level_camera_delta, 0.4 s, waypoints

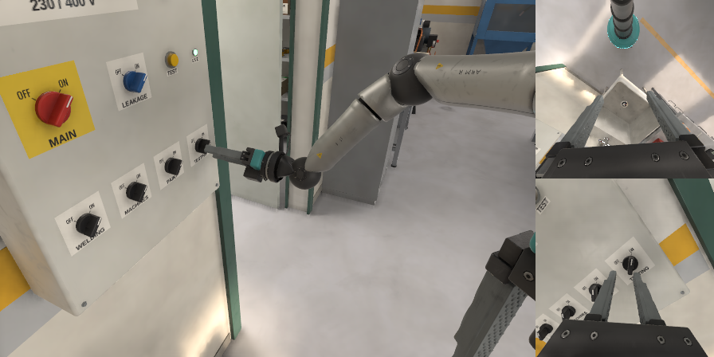R -129 363 696, -90 0 43, 31 71 64, 31. L 141 219 72, 0 100 0, 33 0 -94, 80. Camera 1583, 0 53 85, 100 1 0

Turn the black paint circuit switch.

R453502424500500500500 L499500500
